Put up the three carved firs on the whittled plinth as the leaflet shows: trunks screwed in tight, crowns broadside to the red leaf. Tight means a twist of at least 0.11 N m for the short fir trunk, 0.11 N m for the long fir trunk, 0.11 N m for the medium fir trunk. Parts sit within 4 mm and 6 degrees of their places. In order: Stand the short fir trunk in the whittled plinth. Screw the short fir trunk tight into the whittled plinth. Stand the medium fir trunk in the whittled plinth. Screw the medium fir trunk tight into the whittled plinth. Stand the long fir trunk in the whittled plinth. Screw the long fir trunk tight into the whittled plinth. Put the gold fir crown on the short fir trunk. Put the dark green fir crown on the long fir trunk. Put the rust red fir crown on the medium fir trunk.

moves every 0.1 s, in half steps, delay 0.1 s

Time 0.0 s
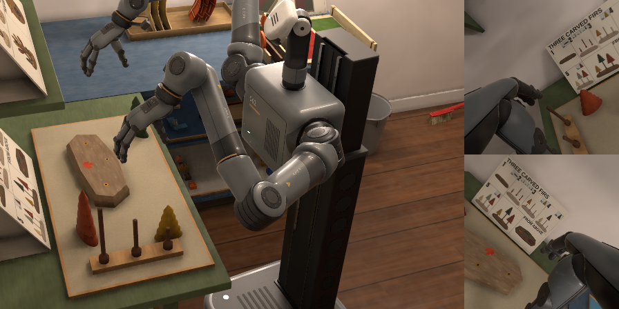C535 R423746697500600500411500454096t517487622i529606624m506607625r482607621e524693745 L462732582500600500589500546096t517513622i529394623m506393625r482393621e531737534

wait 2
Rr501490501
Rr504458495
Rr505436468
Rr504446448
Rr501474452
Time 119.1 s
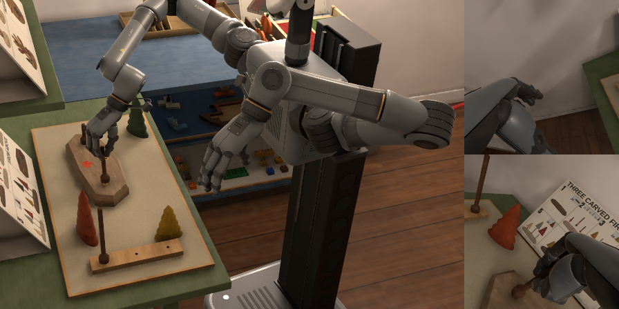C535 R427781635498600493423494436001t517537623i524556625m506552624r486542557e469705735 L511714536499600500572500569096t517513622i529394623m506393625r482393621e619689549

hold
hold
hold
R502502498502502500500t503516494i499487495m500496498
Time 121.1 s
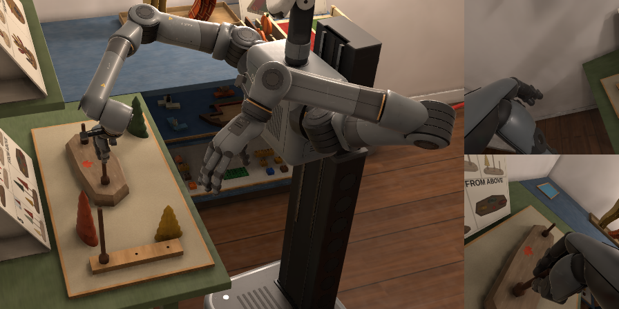C535 R428782634500600500478500598000t517537623i524556625m506550624r486542557e452706689 L511714535499600500572500569096t517513622i529394623m506393625r482393621e619688549

R502508504500608500500t503519493i499485494m500497499e501502460
R500508504500610500500e497526484
R502508504498610498500e492538502
R502508502498610498500
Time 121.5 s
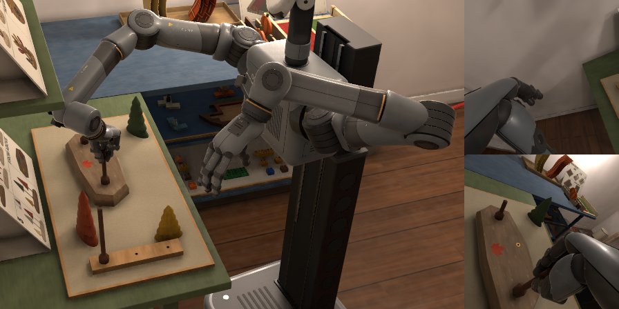C535 R428782634499600500557500582000t517536623i524555625m506550624r486542557e452709684 L511714535499600500572500569096t517513622i529394623m506393625r482393621e619689549

R502508502498610498500
R502508502498610498500
R502508502498608498500
R502508502498610500500
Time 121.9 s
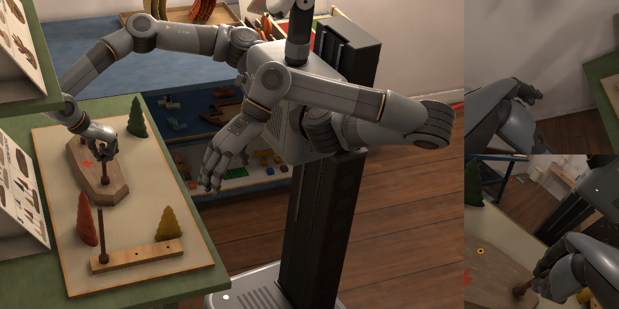C535 R428782634499600500599501514000t517536623i524555625m506550624r486542557e451715695 L511714536499600501572500569096t517513622i529394623m506393625r482393621e619689549

R502508502498610500500
R502508500498610498500
R502506500498610498500
R502506500498610498500
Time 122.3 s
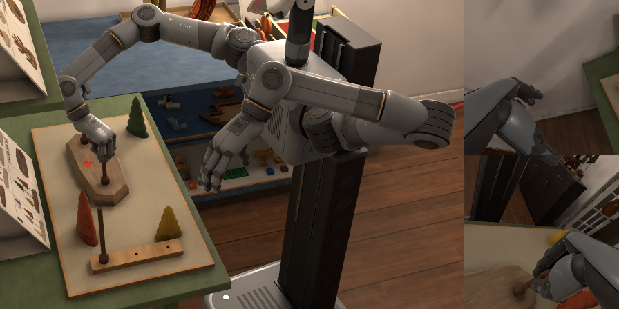C535 R428782634499600501578501437000t517536623i524555625m506550624r486542557e455714714 L511714536499600501572500569096t517513622i529394623m506393625r482393621e619689549

R502506500498610500500
R502506500498610500500
R502506500498602500500
R502506500496564500500
